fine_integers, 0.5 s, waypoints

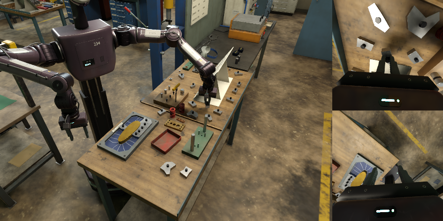R 477 -241 1081, 0 0 -100, -36 -93 0, 59. L 493 574 928, -10 18 -98, -81 -59 -3, 12. Base. Camera 1314 -317 1826, -64 43 -63, 57 82 -2
47705,-24100,108150,-30850,5669,10,5932,49277,57356,92786,-26874,13616,2558,1221,0,0,0

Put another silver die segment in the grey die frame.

47617,-24166,108182,-30834,5668,0,5932,48738,53081,98254,-28995,8590,1984,0,-6,10,-4
